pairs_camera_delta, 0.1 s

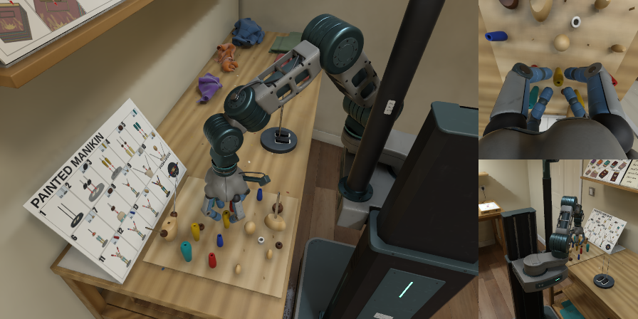R -34 138 840, 0 73 68, -82 39 -42, 38, tips 0 -28 158, 29 0 157, 0 28 158, -29 0 157. Base. Camera 758, 0 -73 -68

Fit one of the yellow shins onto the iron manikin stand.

position x=+0 y=+9 z=+7 rotation rx=+0.0 ry=-0.1 rz=+0.1 grip=-1 thumb thumb_x=+0 thumb_y=+0 thumb_z=+0 index index_x=+0 index_y=+0 index_z=+0 middle middle_x=+0 middle_y=+0 middle_z=+0 ring ring_x=+0 ring_y=+0 ring_z=+0 | base forward=+0 left=+0 turn_left=+0.0
